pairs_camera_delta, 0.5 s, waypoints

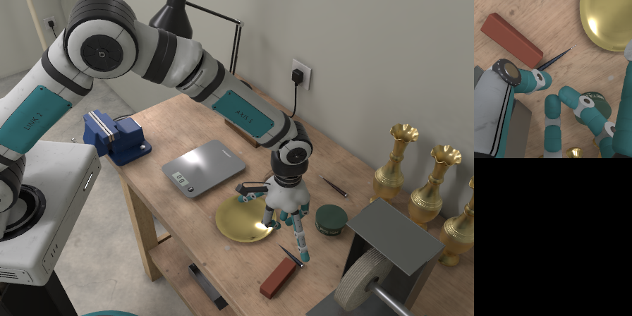R 108 151 1051, 0 72 69, 77 -44 46, 13, tips 0 -16 143, 109 -36 133, 8 11 144, -8 11 144, -109 -36 133. Camera 986, 0 -72 -69

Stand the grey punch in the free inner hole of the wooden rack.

position x=-1 y=-1 z=-1 grip=+11 thumb thumb_x=+0 thumb_y=-5 thumb_z=+4 index index_x=+3 index_y=+0 index_z=-3 middle middle_x=+3 middle_y=+5 middle_z=+3 ring ring_x=-4 ring_y=+5 ring_z=+3 little little_x=-3 little_y=+0 little_z=-3
